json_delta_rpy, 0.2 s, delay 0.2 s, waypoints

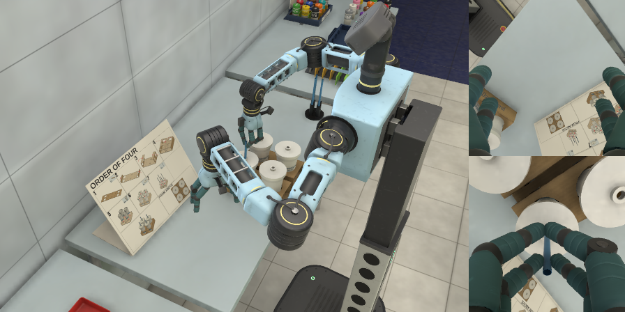R 430 6 226, 0 0 -100, -89 46 0, 0, tips 18 -8 130, 19 5 131, -19 11 131, -19 -10 131. L 321 402 334, 0 0 -100, 64 77 0, 105, tips 18 60 131, 19 -60 131, -19 -60 131, -19 61 131. Base. Camera -219 1170 1325, 39 -64 -66, -85 -53 0

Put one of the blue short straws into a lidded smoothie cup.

{"right": {"position": {"x": -0.3, "y": 0.0, "z": -8.3}, "rotation": {"roll": -0.2, "pitch": 0.1, "yaw": 0.0}, "thumb": {"thumb_x": 0.0, "thumb_y": 1.9, "thumb_z": -1.0}, "index": {"index_x": 0.0, "index_y": -2.9, "index_z": -2.0}, "middle": {"middle_x": 0.0, "middle_y": -5.4, "middle_z": -2.0}, "ring": {"ring_x": 0.0, "ring_y": 5.6, "ring_z": -1.9}}, "left": {"position": {"x": 0.0, "y": 0.1, "z": -0.1}, "rotation": {"roll": 0.2, "pitch": -0.3, "yaw": 0.2}, "grip": 0.93, "index": {"index_x": 0.0, "index_y": -0.4, "index_z": -0.9}, "middle": {"middle_x": 0.0, "middle_y": -0.6, "middle_z": -0.8}, "ring": {"ring_x": 0.0, "ring_y": 0.3, "ring_z": 0.0}}, "base": {"forward": -0.1, "left": 0.9, "turn_left": 0.0}}
